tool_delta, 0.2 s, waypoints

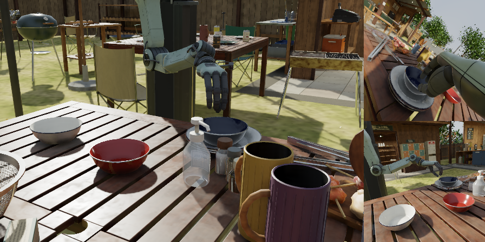R 120 318 1121, 5 87 -49, 9 -49 -87, 16, tips 19 39 148, 28 74 149, 5 73 150, -16 79 145. Camera 421, 0 31 95, 100 0 0

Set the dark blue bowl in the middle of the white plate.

R501511456499500500506t500497500i500502500m501502500r500501500
